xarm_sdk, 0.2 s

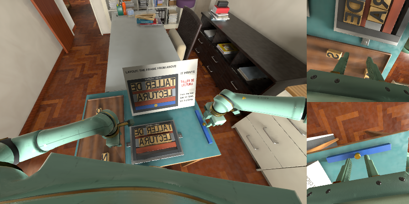R 421 -251 64, 0 0 -100, -96 -30 0, 34. L 260 206 68, 0 0 -100, -95 -30 0, 47. Base. Camera 114 10 654, 56 8 -83, 13 -99 0
right.set_servo_cartesian([420.7, -250.6, 64.2, 180.0, 0.0, -72.8])
right.set_gripper_position(265)
left.set_servo_cartesian([260.1, 205.6, 67.8, -179.9, -0.1, -72.5])
left.set_gripper_position(363)
base.move(0.0, 0.0, 0.0)

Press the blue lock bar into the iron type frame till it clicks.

right.set_servo_cartesian([420.7, -251.2, 64.5, 180.1, 0.1, -72.8])
left.set_servo_cartesian([253.4, 280.4, 68.5, -179.9, 0.1, -72.5])
base.move(0.1, 0.1, 0.0)
